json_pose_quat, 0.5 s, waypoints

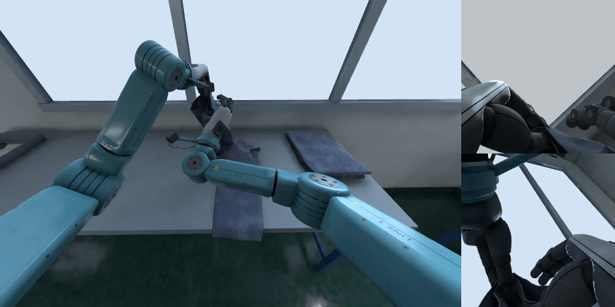R 640 54 358, 97 24 5, 17 -80 57, 39, tips 15 20 124, 21 74 126, 4 74 126. L 674 78 378, 48 -14 -86, -86 12 -50, 0, tips 17 -40 125, 22 -53 126, 6 -47 126. Base. Head 0 40. Camera 159 0 556, 77 0 -64, 0 -100 0
{"right": {"position": [0.640, 0.054, 0.358], "rotation": [0.133, 0.626, 0.286, 0.713], "gripper": 0.039, "thumb": [0.015, 0.020, 0.124], "index": [0.021, 0.074, 0.126], "middle": [0.004, 0.074, 0.126]}, "left": {"position": [0.674, 0.078, 0.378], "rotation": [0.145, -0.626, 0.735, -0.217], "gripper": 0.000, "thumb": [0.017, -0.040, 0.125], "index": [0.022, -0.053, 0.126], "middle": [0.006, -0.047, 0.126]}, "base": [0.000, 0.000, 0.000], "head": [0.000, 0.699]}

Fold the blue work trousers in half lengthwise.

{"right": {"position": [0.640, 0.055, 0.358], "rotation": [0.133, 0.629, 0.285, 0.711], "thumb": [0.015, 0.020, 0.125], "middle": [0.004, 0.074, 0.125]}, "left": {"position": [0.673, 0.077, 0.378], "thumb": [0.019, -0.071, 0.110], "index": [0.018, -0.030, 0.115], "middle": [0.005, -0.037, 0.119]}}
